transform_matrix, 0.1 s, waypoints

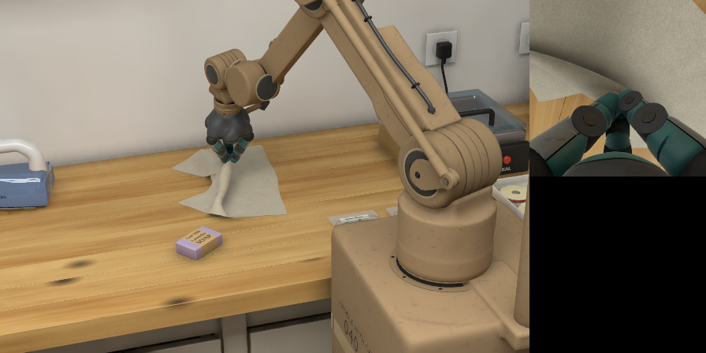R 249 -629 72, -2 -21 -98, 9 97 -21, 0, tips 0 -6 117, 9 5 120, -9 5 120. Camera 590 1119 885, -21 -87 -44, -97 25 -4
matrix: -0.996 0.092 -0.019 0.249 0.094 0.973 -0.210 -0.629 0.000 -0.211 -0.978 0.072; gripper: 0.000; thumb: 0.000 -0.006 0.117; index: 0.009 0.005 0.120; middle: -0.009 0.005 0.120

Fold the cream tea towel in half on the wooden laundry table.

matrix: -0.996 0.092 -0.021 0.246 0.094 0.974 -0.207 -0.628 0.001 -0.208 -0.978 0.042; gripper: 0.012; thumb: 0.000 0.013 0.099; index: -0.015 -0.009 0.094; middle: 0.015 -0.009 0.093
